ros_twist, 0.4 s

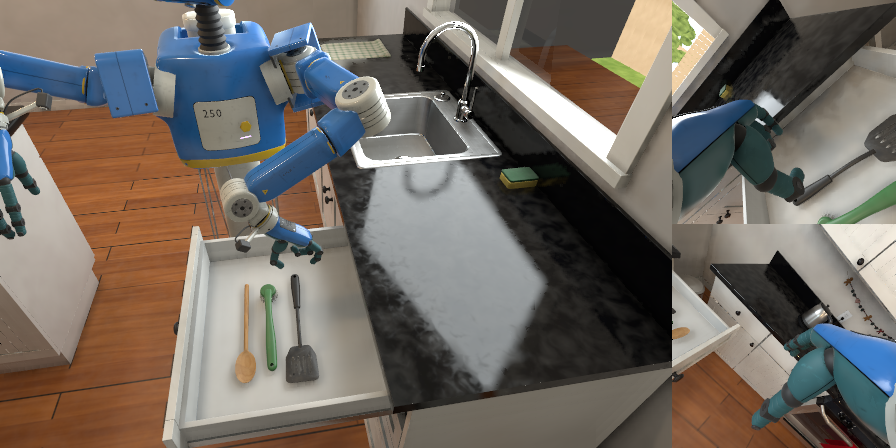R 490 -368 1217, 0 0 -100, 100 0 0, 96, tips 15 -12 123, 21 106 124, 4 106 125. L 507 97 961, 0 0 -100, -10 -100 0, 40, tips 15 -9 116, 15 -84 117, 7 -43 74. Base. Camera 1181 9 1681, -72 20 -66, 26 96 0

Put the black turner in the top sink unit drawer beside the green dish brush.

finished: true
